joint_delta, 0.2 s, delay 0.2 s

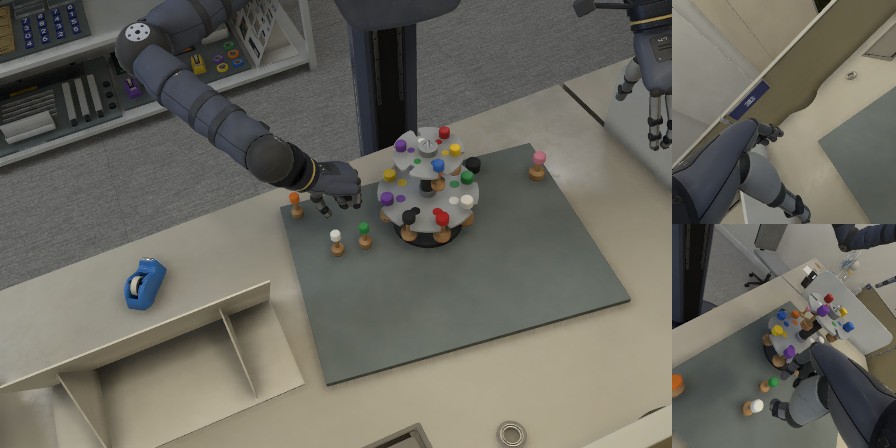R joints 82 59 -96 95 123 -67 -80, 467 -232 140, 0 1 -100, -26 97 1, 17, tips 15 24 124, 15 70 126, 7 43 74, -10 40 66, -22 39 60. L joints 62 46 -39 109 51 -97 41, 570 250 302, 0 0 -100, -100 0 0, 96, tips 15 12 123, 21 -106 124, 4 -106 125, -13 -107 122, -28 -104 102. Torso joints 680. Camera 1249 -313 1045, -63 6 -77, 21 97 -10

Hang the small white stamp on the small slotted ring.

R457492500458492512452501t500500500i500501500m500500500r500501500l500500500 L501500500500500499500500
